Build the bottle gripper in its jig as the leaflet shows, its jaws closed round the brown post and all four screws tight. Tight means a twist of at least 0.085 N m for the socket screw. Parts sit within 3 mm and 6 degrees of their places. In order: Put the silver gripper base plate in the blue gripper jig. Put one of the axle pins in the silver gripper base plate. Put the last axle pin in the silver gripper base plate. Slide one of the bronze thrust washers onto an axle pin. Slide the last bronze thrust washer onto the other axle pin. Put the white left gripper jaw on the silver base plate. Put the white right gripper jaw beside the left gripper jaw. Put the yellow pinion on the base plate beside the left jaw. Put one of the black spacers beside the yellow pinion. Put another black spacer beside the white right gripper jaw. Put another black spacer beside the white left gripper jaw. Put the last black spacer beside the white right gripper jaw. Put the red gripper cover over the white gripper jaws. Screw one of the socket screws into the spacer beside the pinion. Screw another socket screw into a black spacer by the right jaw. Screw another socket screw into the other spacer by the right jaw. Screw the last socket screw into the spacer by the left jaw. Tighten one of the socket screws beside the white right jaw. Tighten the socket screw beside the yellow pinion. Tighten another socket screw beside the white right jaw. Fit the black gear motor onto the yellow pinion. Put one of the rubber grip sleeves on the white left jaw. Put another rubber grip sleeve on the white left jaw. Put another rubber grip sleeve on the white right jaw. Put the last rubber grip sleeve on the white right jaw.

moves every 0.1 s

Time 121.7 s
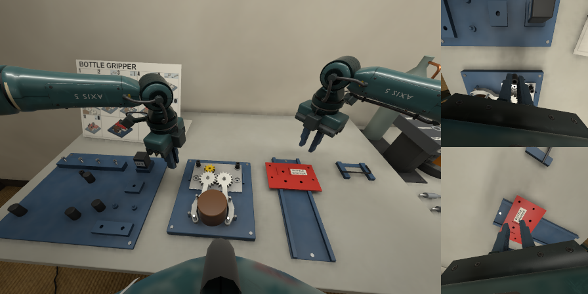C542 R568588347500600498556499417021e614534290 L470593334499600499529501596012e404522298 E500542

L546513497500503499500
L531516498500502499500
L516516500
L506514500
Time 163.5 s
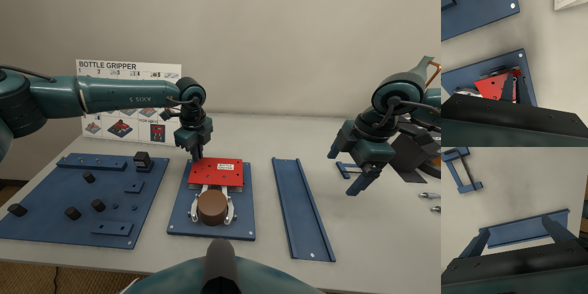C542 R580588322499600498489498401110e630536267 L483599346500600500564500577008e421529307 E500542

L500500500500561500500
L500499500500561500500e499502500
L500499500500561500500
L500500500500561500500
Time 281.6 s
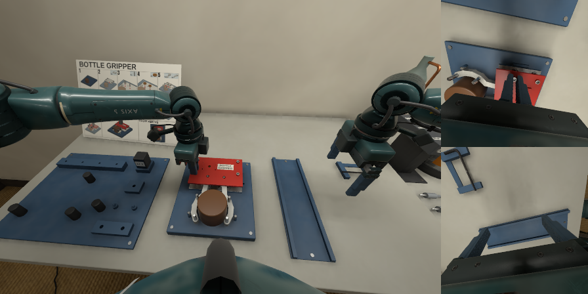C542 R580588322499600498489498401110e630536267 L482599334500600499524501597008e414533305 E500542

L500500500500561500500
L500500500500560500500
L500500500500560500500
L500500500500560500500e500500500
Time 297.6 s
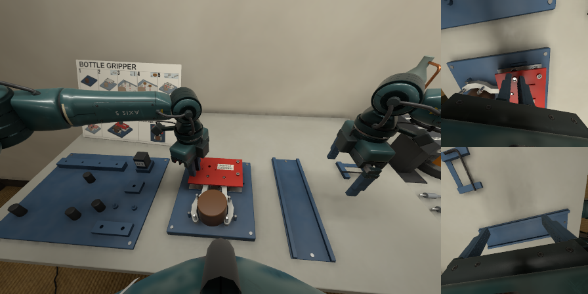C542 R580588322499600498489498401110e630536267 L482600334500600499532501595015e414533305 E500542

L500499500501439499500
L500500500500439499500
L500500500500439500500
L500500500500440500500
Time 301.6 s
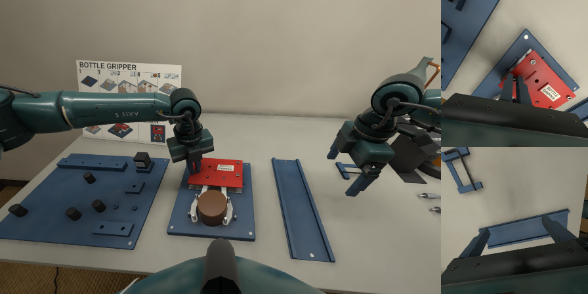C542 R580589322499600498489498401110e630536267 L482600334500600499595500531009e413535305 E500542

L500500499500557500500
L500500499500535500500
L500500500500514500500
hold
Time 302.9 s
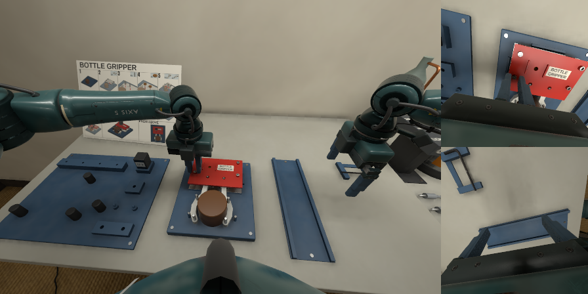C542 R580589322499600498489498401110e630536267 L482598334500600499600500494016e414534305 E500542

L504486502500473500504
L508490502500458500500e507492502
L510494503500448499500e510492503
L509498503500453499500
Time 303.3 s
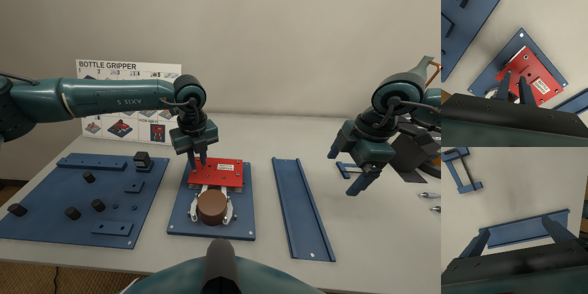C542 R580588322499600498489498401110e630536267 L485593335500600499589500546020e416530306 E500542

L508498502500464499500
L507499502500469500500
L508499503500470500500
L509500503500469500500
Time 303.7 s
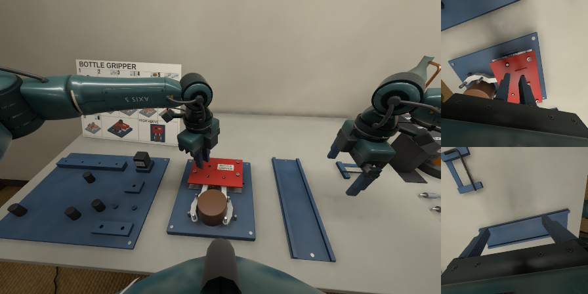C542 R580588322499600498489498401110e630536267 L489593336501600500550500587020e419530307 E500542

L509500503500469500500
L508500502500470500500
L508499502500470499500
L509499503500470499500
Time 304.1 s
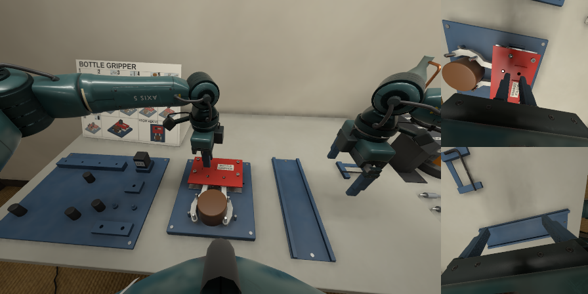C542 R580588322499600498489498401110e630536267 L492593337501600500513500599020e423529308 E500542

L510500503500470500500
L510500503500470500500e511494502
L509500503500470500500
L509500503500470500500
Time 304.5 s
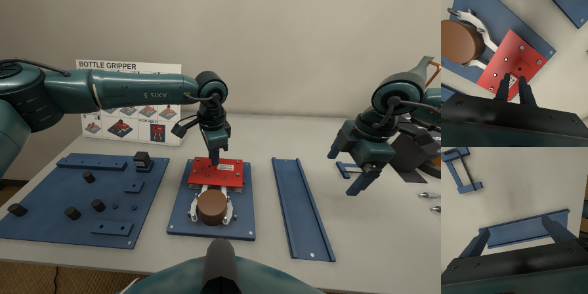C542 R580588322499600498489498401110e630536267 L497592339501600500463500593020e427528309 E500542

L509500503500469500500
L509500503500469500500
L509500503500469499500
L510500502500470499500
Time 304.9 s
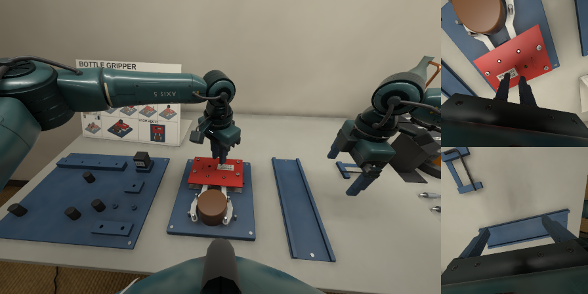C542 R580588322499600498489498401110e630536267 L500592340501600500429500571020e431527310 E500542

L509500503500470500500
L509500503500470500500
L509500503500470500500
L509501502500470500500
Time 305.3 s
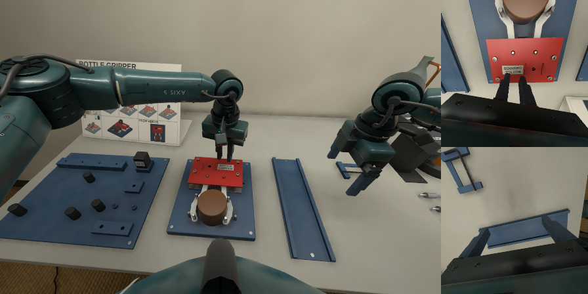C542 R580588322499600498489498401110e630536267 L505592341501600501404500528020e436527310 E500542

L509501502500470500500
L509500502500469500500
L508500503500470500500
L507501502500470500500
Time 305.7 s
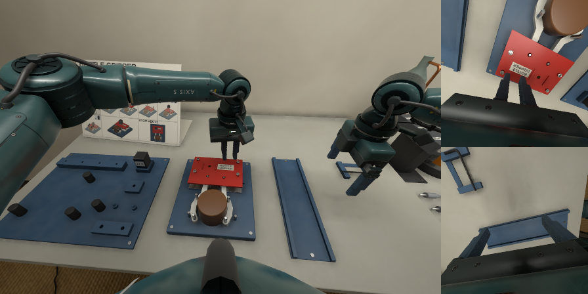C542 R580588322499600498489498401110e630536267 L508593342500600501401500483020e440526311 E500542

L506501502500470500500
L506501502500470500500
L507501502500470500500
L506500502500470500500
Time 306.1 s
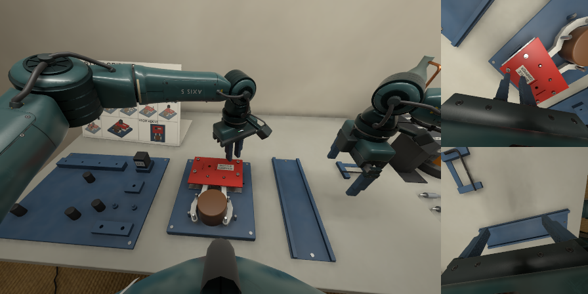C542 R580588322499600498489498401110e630536267 L511593343500600500419500442020e444526311 E500542

L505500502500469499500e506494499
L505501501500469499500
L505501501500468500500
L506502501499460500500
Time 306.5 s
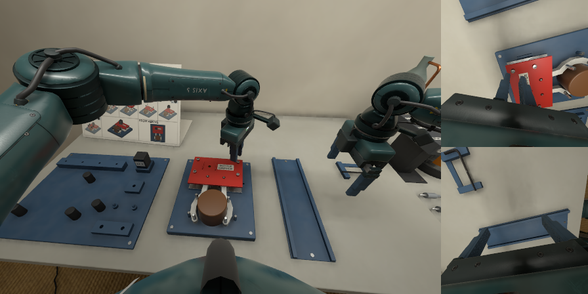C542 R580588322499600498489498401110e630536267 L513594344500600500455500411020e447524311 E500542

L506504502500452500500
L504506502500459500500
L503506501500473500500
L501505500500487500500
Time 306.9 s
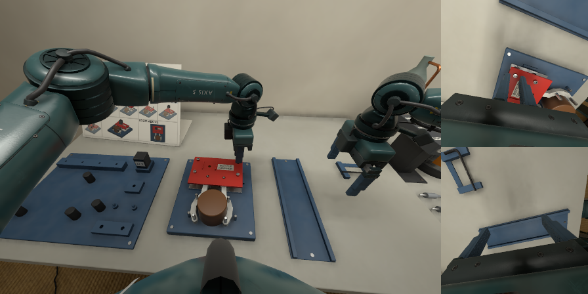C542 R580588322499600498489498401110e630536267 L515596344500600500506500400020e450524310 E500542

L500503500500496500500
hold
L500501500
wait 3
L500501500
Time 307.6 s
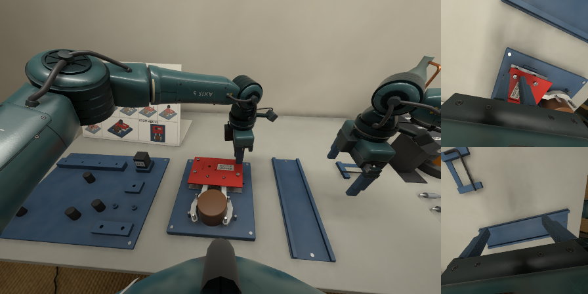C542 R580588322499600498489498401110e630536267 L515596344500600500507500400020e450525310 E500542

L500503500
L500505499
L501506499
L501505499
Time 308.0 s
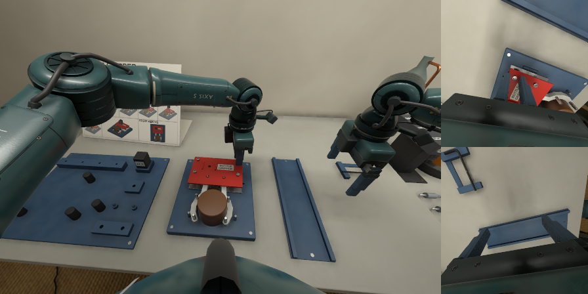C542 R580588322499600498489498401110e630536267 L515598344500600500507500400020e450526311 E500542

L500503500500499500480
hold
hold
hold
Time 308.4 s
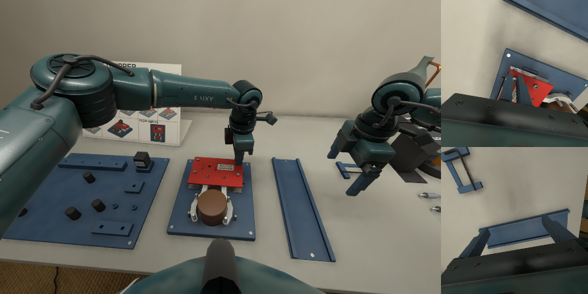C542 R580588322499600498489498401110e630536267 L515599344500600500507500400009e450526311 E500542

L500500500500505500500
L500500500500525500500
L500500500500547500500
L500500500500558500500
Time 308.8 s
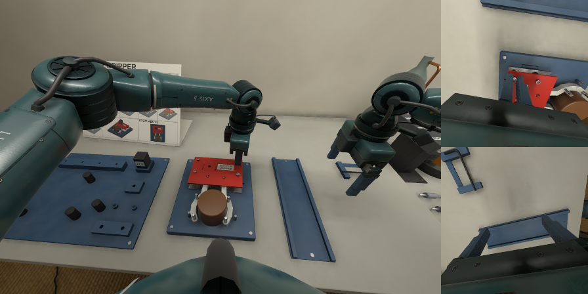C542 R580588322499600498489498401110e630536267 L515599344500600500472500404009e450527311 E500542

L500500501500560500500
L500500501500560500500
L500500501500560500500
L500500500500561500500
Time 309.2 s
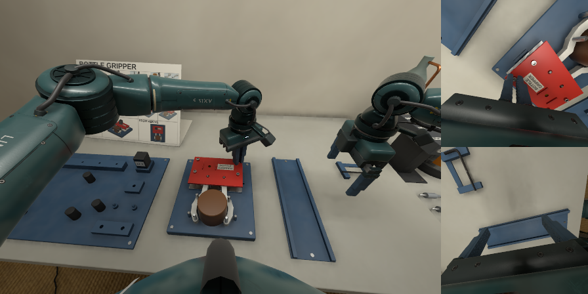C542 R580588322499600498489498401110e630536267 L515599344500600500408500462009e449530311 E500542

L500500500500561500500
L500500500500560500500
L501500500500560500500
L501500500500561500500
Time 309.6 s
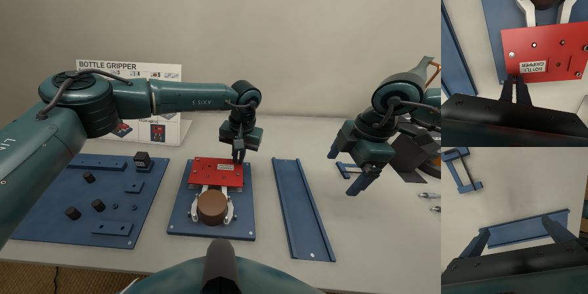C542 R580588322499600498489498401110e630536267 L515599344500600500408500538009e448532312 E500542

L501500500500561500500
L501500500500561500500
L501499500500561500500
L500499500500560500500
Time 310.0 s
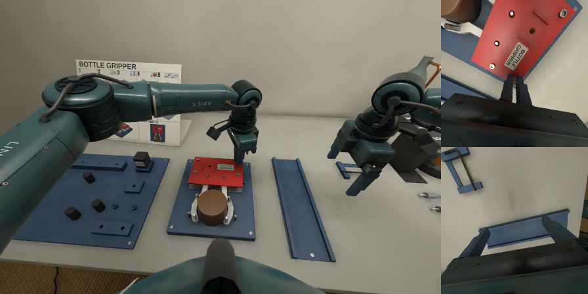C542 R580588322499600498489498401110e630536267 L515599344500600500484500599008e448534312 E500542

L500500500500560500500
L500500500500560500500
L500500500500561500500
L499500500500561500500
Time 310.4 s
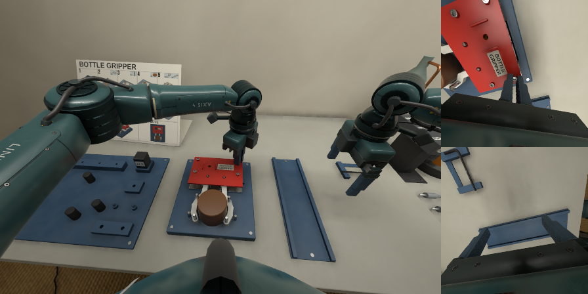C542 R580588322499600498489498401110e630536267 L515599344500600500566500575009e448535312 E500542

L500500500500561500500
L500500500500561500500
L500500500500557500500
L500500500500536500500
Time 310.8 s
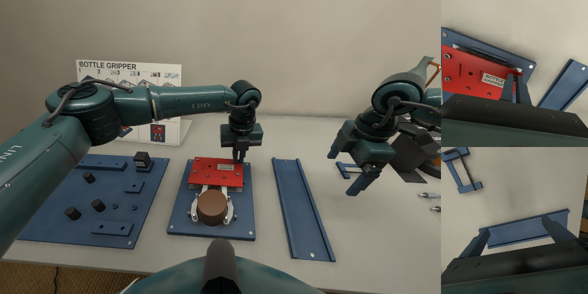C542 R580588322499600498489498401110e630536267 L515599344500600500600500497008e448536312 E500542

L500500500500514500500
hold
hold
L500500500500500500510
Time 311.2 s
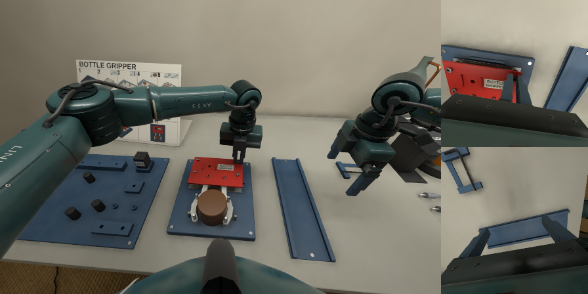C542 R580588322499600498489498401110e630536267 L515599344500600500599500485008e448537312 E500542

L500500500500500500508
hold
hold
L500499500
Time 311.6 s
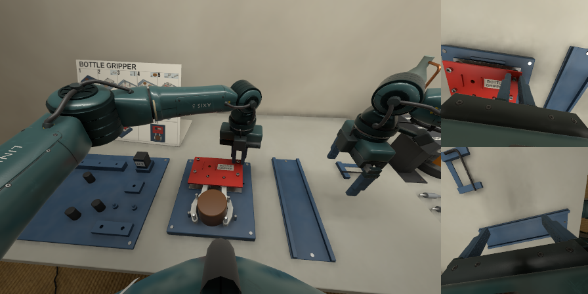C542 R580588322499600498489498401110e630536267 L515599344500600500599500485016e448537312 E500542

L500496500
L499492500500497500500
L498489500500487500500
L496488500500475500500
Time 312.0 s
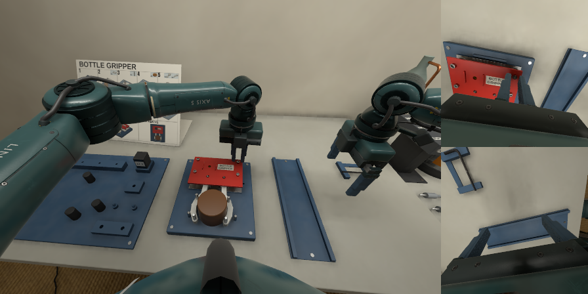C542 R580588322499600498489498401110e630536267 L515597344500600500599500489016e447535312 E500542

L494490501500461500500e494488499
L492494501500450500504e492490499
L490497501500444500500
L488499501500443500500
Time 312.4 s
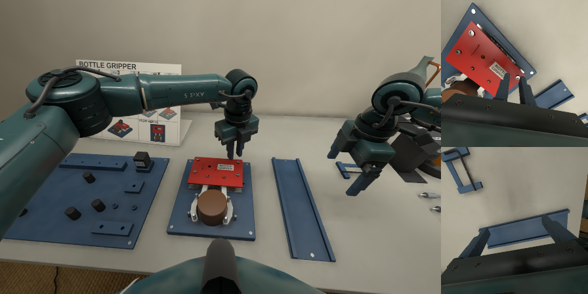C542 R580588322499600498489498401110e630536267 L511593344500600500582500558020e444531312 E500542

L486499501500442499500
L485499501500442499500
L484499501500441500500
L484499502500442500500
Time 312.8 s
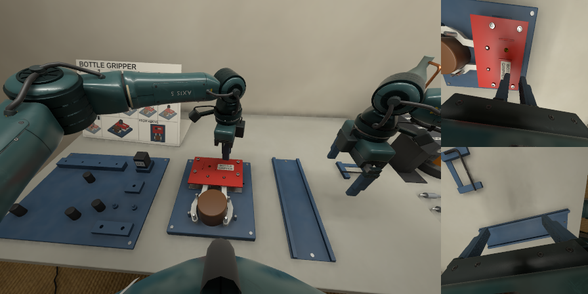C542 R580588322499600498489498401110e630536267 L505593345500600500510500600020e438530311 E500542

L483499502500441500500
L483500501499442500500e486493497
L483500501500442500500e487492497
L483500502500442500500e485493496
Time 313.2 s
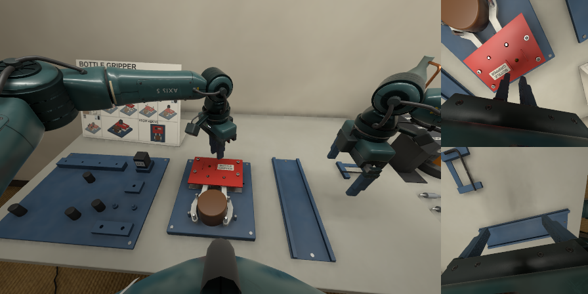C542 R580588322499600498489498401110e630536267 L498593345500600500430500572020e432527310 E500542

L483500502500442499500e487494497
L484501501500442500500
L486501501500442500500
L486501501499442500500
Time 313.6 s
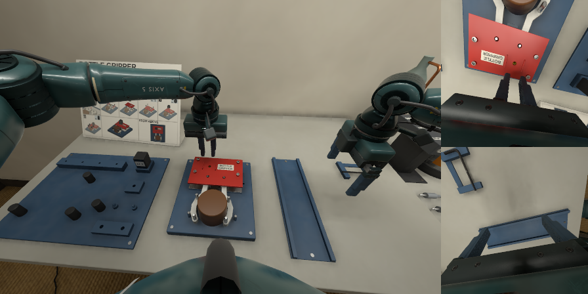C542 R580588322499600498489498401110e630536267 L491593346500600500400500493020e427525309 E500542

L487501501499442500500
L489501501500442500500
L491501501500442500500e496491497
L492501501500443500500
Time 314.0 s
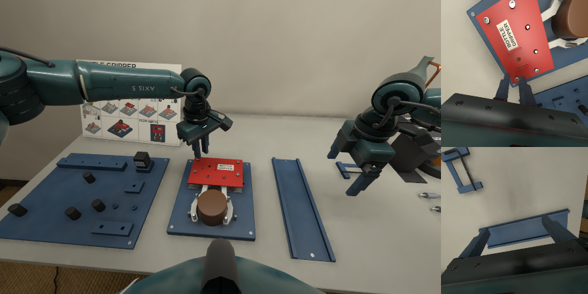C542 R580588322499600498489498401110e630536267 L486593346500600500432500427020e424522307 E500542

L493503500500445500500
L494504500500450500500
L496505500499462500500
L498506500499476500500
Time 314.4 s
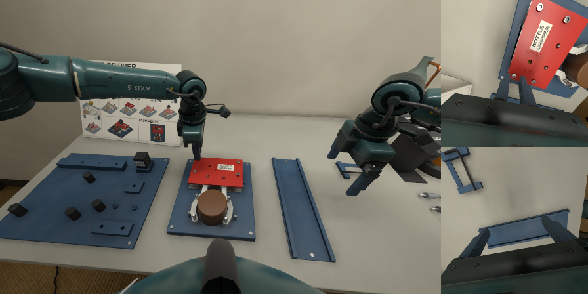C542 R580588322499600498489498401110e630536267 L483595346500600500507500400020e423521307 E500542

L500505500500489500500
L500503500500497500500
hold
L500501500500500500500
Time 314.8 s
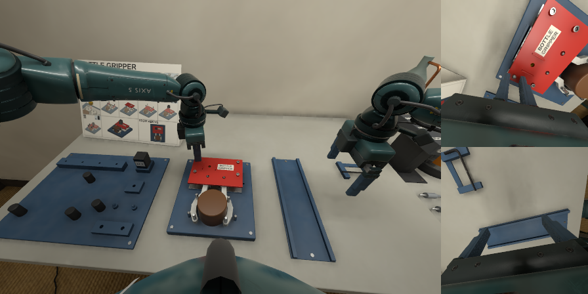C542 R580588322499600498489498401110e630536267 L483597346500600500518499402020e423521307 E500542

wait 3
L500501500
L500503500
L499505500
L499506501
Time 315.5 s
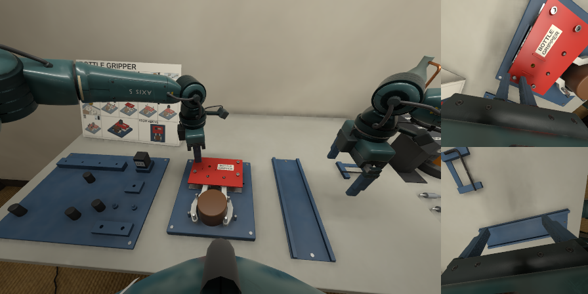C542 R580588322499600498489498401110e630536267 L483598346500600499517499402020e423522307 E500542

L500505501
L500503500500500500480
hold
L500500500
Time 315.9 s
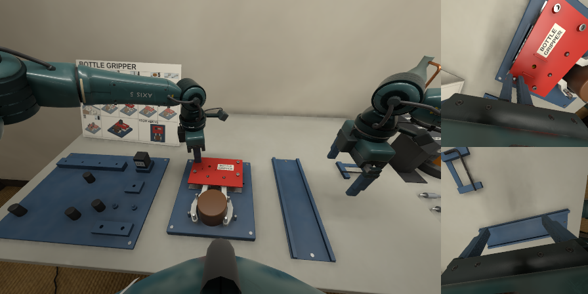C542 R580588322499600498489498401110e630536267 L483599346500600499517499402011e423522307 E500542

hold
L500500500500504500500
L500500500500525500500
L500500500500547500500
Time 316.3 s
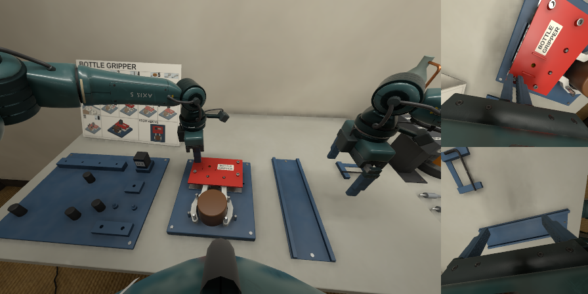C542 R580588322499600498489498401110e630536267 L483599346500600499502499400009e423523307 E500542

L500500500500557500500
L500500500500560500500
L500500500500560500500
L500500500500561500500e499503500
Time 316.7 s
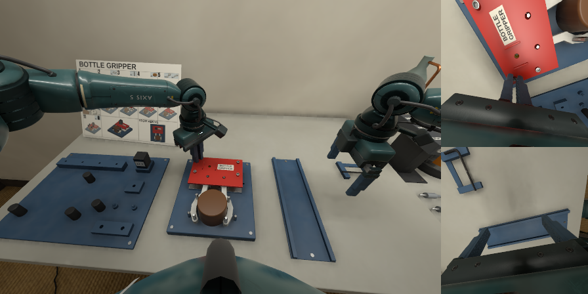C542 R580588322499600498489498401110e630536267 L483599346500600500425500434009e422526307 E500542

L500500500500561500500
L500500500500561500500
L500500500500561500500
L500500500500560500500
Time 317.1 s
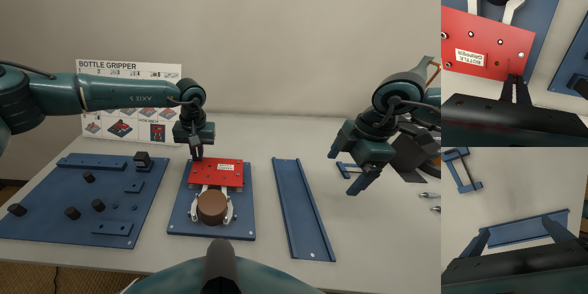C542 R580588322499600498489498401110e630536267 L483599346500600500402500518009e421528307 E500542

L500500500500560500500
L500500500500561500500
L500500500500561500500e499502500
L500499500500561500500
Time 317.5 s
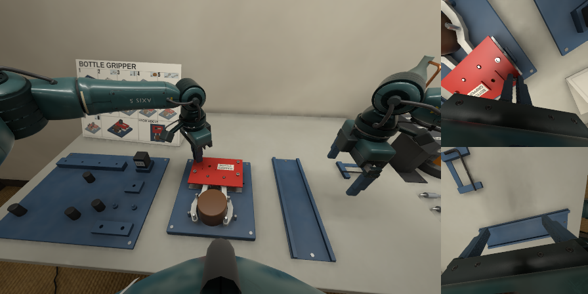C542 R580588322499600498489498401110e630536267 L483599346500600500452500588009e420530307 E500542

L500499501500561500500
L500500501500561500500
L500500500500561500500
L500500500500561500500
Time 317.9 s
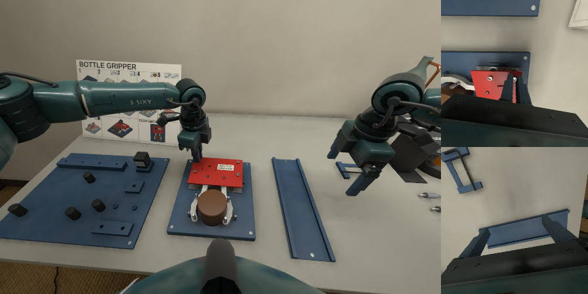C542 R580588322499600498489498401110e630536267 L483599347500600499528501596008e420532308 E500542

L500500500500561500500e500500500
L500500500500561500500
L500500500500562500500
L500500500500557500500
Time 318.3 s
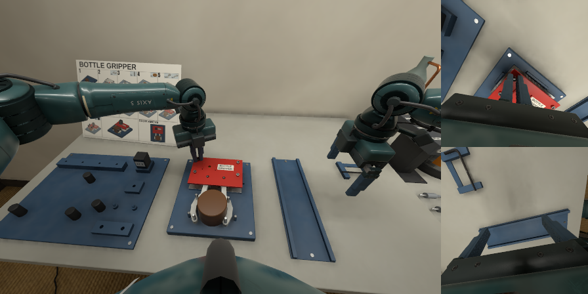C542 R580588322499600498489498401110e630536267 L483600347500600499596500526008e420533308 E500542

L500500500500535500500
L500500500500514500500
hold
hold
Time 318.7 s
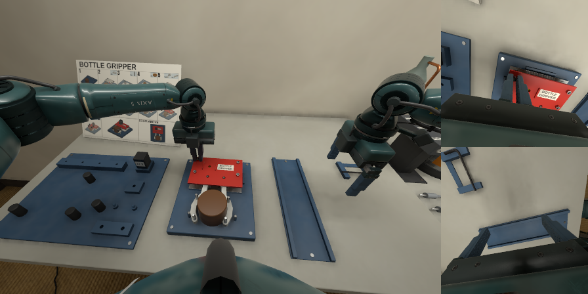C542 R580588322499600498489498401110e630536267 L483600347500600499600500496008e420534308 E500542

L500500500500500500510
L500500500500500500508
hold
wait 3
L500499500
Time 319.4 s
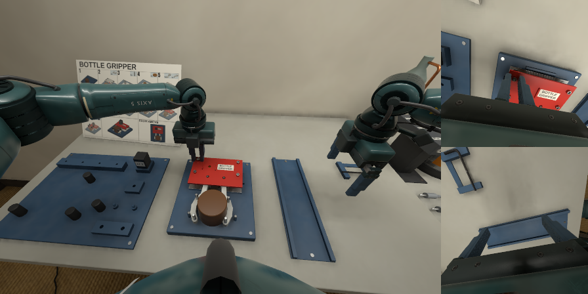C542 R580588322499600498489498401110e630536267 L483600347500600499600500496016e420534308 E500542

L500496500
L500492500500497500500
L502489499500487500500
L504487498500475500504
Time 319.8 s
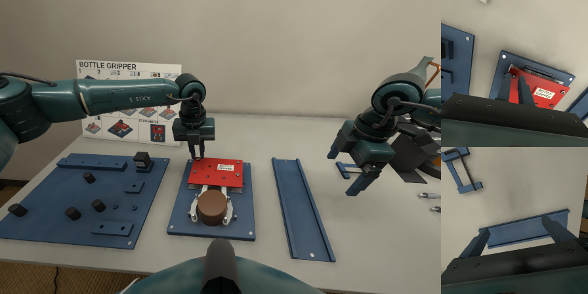C542 R580588322499600498489498401110e630536267 L484596346500600499600500509017e420532308 E500542

L507490496500461500500
L509494495500450500500e506492501
L512497494500443500500e508490501
L514498493500442499500
